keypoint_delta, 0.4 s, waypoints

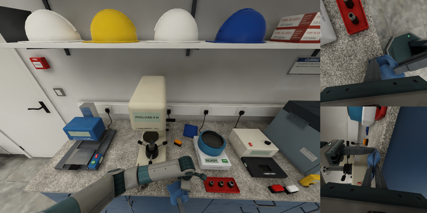R 106 780 196, -17 24 95, 4 97 -24, 12. L 156 776 270, 12 99 3, -20 5 -98, 0. Camera 1659, 0 56 83, 100 0 0

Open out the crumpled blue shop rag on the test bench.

R500500500500505498500496500 L490502511500501498502500506
